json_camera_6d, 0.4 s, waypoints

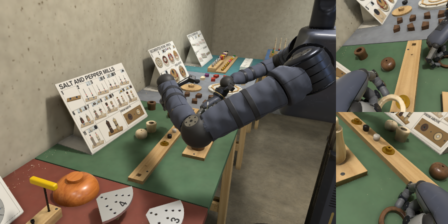R 205 53 1362, 3 100 8, -99 4 -14, 28, tips 17 18 107, 16 77 107, 6 45 65, -10 41 58, -22 41 53. L 44 13 1189, 30 85 44, 20 39 -90, 29, tips 16 -17 107, 16 -77 108, 7 -45 64, -10 -42 58, -22 -41 52. Base. Camera 579, 2 -92 -39
{"right": {"position": [0.205, 0.053, 1.362], "rotation": [0.142, 0.073, -0.987, -0.989, 0.041, -0.139], "gripper": 0.028, "thumb": [0.017, 0.018, 0.107], "index": [0.016, 0.077, 0.107], "middle": [0.006, 0.045, 0.065], "ring": [-0.010, 0.041, 0.058], "little": [-0.022, 0.041, 0.053]}, "left": {"position": [0.044, 0.013, 1.189], "rotation": [0.934, -0.353, 0.052, 0.199, 0.394, -0.897], "gripper": 0.029, "thumb": [0.016, -0.017, 0.107], "index": [0.016, -0.077, 0.108], "middle": [0.007, -0.045, 0.064], "ring": [-0.010, -0.042, 0.058], "little": [-0.022, -0.041, 0.052]}, "base": [0.000, 0.000, 0.000]}

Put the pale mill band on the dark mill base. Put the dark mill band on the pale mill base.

{"right": {"position": [0.205, 0.053, 1.363], "rotation": [0.142, 0.073, -0.987, -0.989, 0.041, -0.139], "gripper": 0.013, "thumb": [0.017, 0.022, 0.106], "index": [0.017, 0.073, 0.107], "middle": [0.006, 0.045, 0.065], "ring": [-0.010, 0.042, 0.057], "little": [-0.021, 0.041, 0.052]}, "left": {"position": [0.087, -0.013, 1.104], "rotation": [0.924, -0.375, 0.081, 0.235, 0.387, -0.892], "gripper": 0.013, "thumb": [0.016, -0.022, 0.106], "index": [0.017, -0.072, 0.107], "middle": [0.007, -0.045, 0.064], "ring": [-0.010, -0.041, 0.058], "little": [-0.021, -0.041, 0.052]}, "base": [0.000, 0.000, 0.000]}
